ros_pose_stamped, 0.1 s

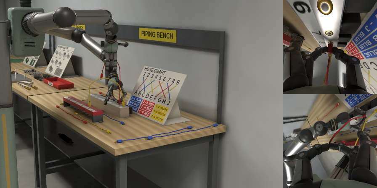R 484 -250 336, 18 64 -74, -20 -72 -67, 0, tips 0 -10 129, 23 78 145, 0 5 131, -23 78 145. L 524 -276 84, -1 -65 -76, 100 3 -4, 6, tips 0 13 143, 23 -79 145, 0 -11 145, -23 -79 145. Base. Camera -220 -2426 608, 37 90 -21, 92 -38 0
right_pose: {position: {x: 0.4845, y: -0.2502, z: 0.3362}, orientation: {x: -0.925, y: 0.127, z: -0.050, w: 0.355}}
right_gripper: {position: 0.0000}
right_thumb: {thumb_x: 0.0000, thumb_y: -0.0102, thumb_z: 0.1287}
right_index: {index_x: 0.0230, index_y: 0.0779, index_z: 0.1452}
right_middle: {middle_x: 0.0000, middle_y: 0.0054, middle_z: 0.1309}
right_ring: {ring_x: -0.0230, ring_y: 0.0776, ring_z: 0.1450}
left_pose: {position: {x: 0.5237, y: -0.2762, z: 0.0845}, orientation: {x: 0.646, y: 0.679, z: -0.256, w: 0.236}}
left_gripper: {position: 0.0060}
left_thumb: {thumb_x: 0.0000, thumb_y: 0.0130, thumb_z: 0.1431}
left_index: {index_x: 0.0230, index_y: -0.0791, index_z: 0.1449}
left_middle: {middle_x: 0.0000, middle_y: -0.0107, middle_z: 0.1451}
left_ring: {ring_x: -0.0230, ring_y: -0.0792, ring_z: 0.1449}
base: {forward: 0.0000, left: 0.0000, turn_left: 0.000}

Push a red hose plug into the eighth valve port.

right_pose: {position: {x: 0.4857, y: -0.2508, z: 0.3335}, orientation: {x: -0.925, y: 0.128, z: -0.050, w: 0.356}}
right_thumb: {thumb_x: 0.0000, thumb_y: -0.0072, thumb_z: 0.1267}
right_middle: {middle_x: 0.0000, middle_y: -0.0014, middle_z: 0.1268}
right_ring: {ring_x: -0.0230, ring_y: 0.0781, ring_z: 0.1453}
left_pose: {position: {x: 0.5223, y: -0.2735, z: 0.0694}, orientation: {x: 0.646, y: 0.681, z: -0.253, w: 0.232}}
left_gripper: {position: 0.0000}
left_thumb: {thumb_x: 0.0000, thumb_y: -0.0097, thumb_z: 0.1312}
left_index: {index_x: 0.0230, index_y: -0.0799, index_z: 0.1445}
left_middle: {middle_x: 0.0000, middle_y: 0.0238, middle_z: 0.1230}
left_ring: {ring_x: -0.0230, ring_y: -0.0799, ring_z: 0.1444}
base: {forward: -0.0001, left: -0.0001, turn_left: 0.000}
